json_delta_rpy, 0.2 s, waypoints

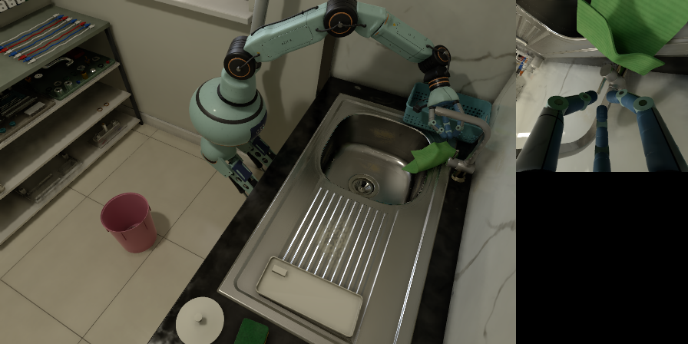R 708 16 962, 50 -69 -52, 82 57 3, 17, tips 0 -16 146, 14 8 146, -14 8 147. Base. Camera 543 -959 1714, -31 56 -77, 88 47 -1

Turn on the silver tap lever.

{"arm": {"position": {"x": 13.6, "y": -6.4, "z": 1.6}, "rotation": {"roll": -3.5, "pitch": -0.2, "yaw": 0.0}, "grip": 0.16, "thumb": {"thumb_x": 0.0, "thumb_y": -5.0, "thumb_z": 0.0}, "index": {"index_x": 5.0, "index_y": 3.0, "index_z": 0.0}, "middle": {"middle_x": -4.0, "middle_y": 3.0, "middle_z": 0.0}}, "base": {"forward": 0.0, "left": -0.1, "turn_left": 0.0}}
